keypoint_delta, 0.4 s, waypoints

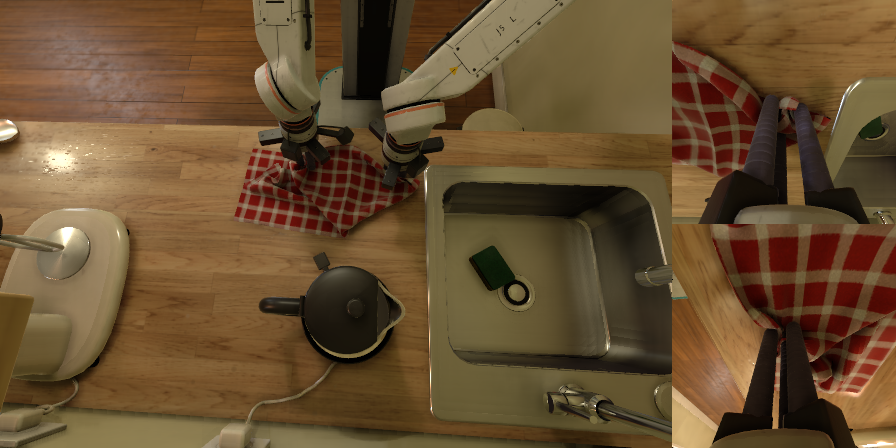R -95 676 353, -1 100 -2, 64 -1 -77, 14. L 93 677 311, -1 100 -1, 99 1 16, 24. Camera 1601, -4 96 29, 100 5 0

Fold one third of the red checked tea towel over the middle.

R502502496507499495494500510 L499501497485500497518500503
